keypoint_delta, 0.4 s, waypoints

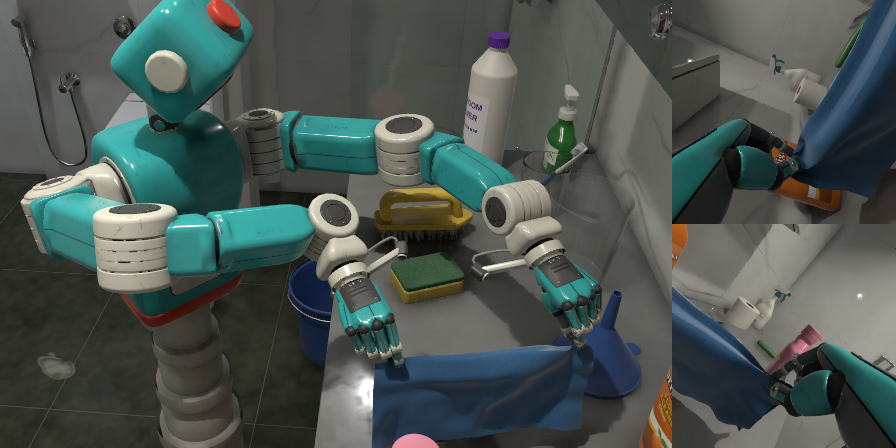R 63 514 479, 34 85 -40, 17 -47 -87, 0, tips 9 27 80, 12 36 82, 4 30 42, -7 28 37, -14 28 33. L 262 516 511, 32 86 -39, -18 46 87, 0, tips 10 -27 81, 11 -37 82, 4 -30 41, -7 -28 37, -14 -28 34. Camera 654, 0 58 82, 100 -1 0

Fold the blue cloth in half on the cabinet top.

R491524548495510530495515528t502509497i501490495r500499501l500500500 L491527548495509528496514526t501490496i502510496m500500500r500501500l500501501
